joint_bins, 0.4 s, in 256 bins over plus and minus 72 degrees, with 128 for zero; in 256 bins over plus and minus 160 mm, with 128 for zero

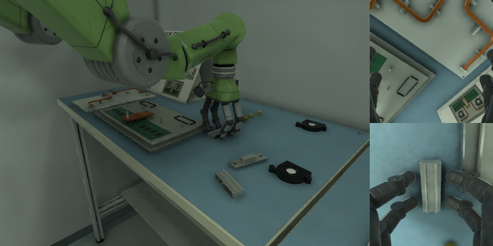R joints -13 1 32 66 138 123 66, 503 -98 8, 0 0 -100, 9 100 0, 35, tips 18 -26 147, 18 25 147, -18 25 147, -18 -25 147. L joints 26 -15 63 67 115 153 -54, 439 372 131, 0 0 -100, 80 60 0, 126, tips 18 74 147, 18 -74 147, -18 -74 147, -18 74 147. Torso joints 820. Base. Camera 36 -497 283, 59 70 -39, 76 -65 -1

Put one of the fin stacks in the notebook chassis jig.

128 128 128 128 128 128 128 13 128 133 128 128 124 128 128 124 128 128 133 128 128 128 128 128 128 128 128 255 128 128 128 128 128 128 128 128 128 128 128 128 128 128 128 128
